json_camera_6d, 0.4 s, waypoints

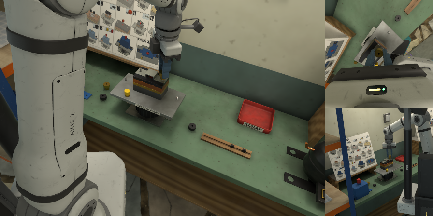R 4 -114 730, -7 69 72, 34 70 -63, 23. Base. Camera 648, 8 -68 -72
{"arm": {"position": [0.004, -0.114, 0.730], "rotation": [0.939, -0.196, 0.282, 0.335, 0.699, -0.631], "gripper": 0.023}, "base": [0.000, 0.000, 0.000]}

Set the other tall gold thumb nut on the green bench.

{"arm": {"position": [0.003, -0.116, 0.727], "rotation": [0.850, -0.337, 0.406, 0.522, 0.644, -0.559], "gripper": 0.018}, "base": [0.000, 0.000, 0.000]}
